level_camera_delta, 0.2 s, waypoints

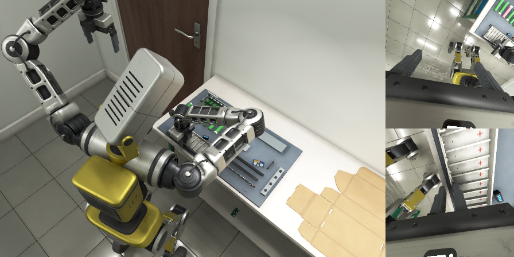R -28 1041 691, 0 100 0, 67 0 74, 17. L -324 628 854, 0 100 0, 90 0 -44, 110. Base. Camera 1076, 1 80 60, 100 -2 0

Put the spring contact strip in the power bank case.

R500496499500500500499 L500500500 B500500500
